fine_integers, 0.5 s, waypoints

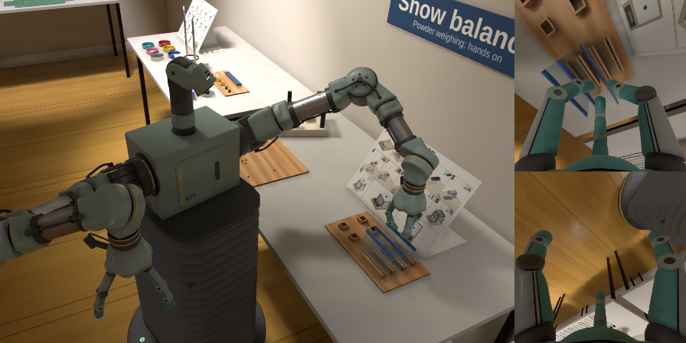R 338 -329 273, 0 0 -100, 0 100 0, 142, tips 0 -82 147, 71 41 147, -71 41 147. L 504 432 137, 0 1 -100, 25 97 1, 22, tips 0 20 147, 16 -10 146, -16 -9 146. Base. Camera 971 -545 1029, -62 53 -58, 64 77 2
33808,-32902,27283,-42,-31390,-6,14210,0,-8184,14667,7071,4081,14673,-7072,4081,14673,50445,43155,13665,-3996,-31155,-124,2229,0,1960,14707,1644,-980,14645,-1626,-922,14648,0,0,0

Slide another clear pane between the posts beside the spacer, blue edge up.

33820,-32896,27281,-43,-31387,-6,14210,0,-8180,14669,7067,4079,14675,-7068,4079,14675,50336,43568,8073,-3972,-31143,61,2236,0,2008,14710,1661,-1038,14649,-1624,-910,14652,2,0,1
